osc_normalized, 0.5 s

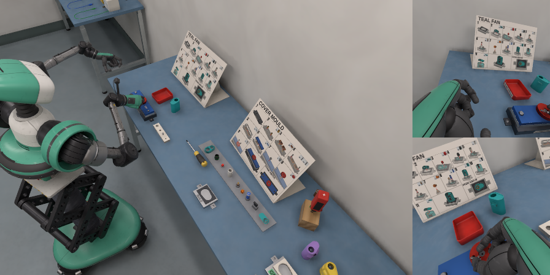R 597 13 88, 65 42 -64, 48 -87 -10, 3, tips 15 33 123, 16 59 125, 6 44 73, -10 40 65, -21 39 59. L 666 251 142, -20 -70 -68, -96 27 0, 30, tips 16 -16 107, 16 -78 108, 6 -43 74, -10 -40 66, -22 -39 59. Base. Camera -232 -983 1237, 54 34 -77, 55 -84 1

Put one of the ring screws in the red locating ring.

[0.001, -0.002, -0.052, 0.126, -0.004, 0.008, 0.91, -0.001, -0.011, 0.003, -0.002, 0.009, 0.004, -0.004, -0.001, 0.005, 0.003, 0.002, 0.005, 0.001, 0.001, 0.002, 0.000, 0.000, 0.000, 0.000, 0.000, 0.000, 0.38, 0.000, 0.000, 0.000, 0.000, 0.000, 0.000, 0.000, 0.000, 0.000, 0.000, 0.000, 0.000, 0.000, 0.000, 0.000, 0.000, 0.000, 0.000]
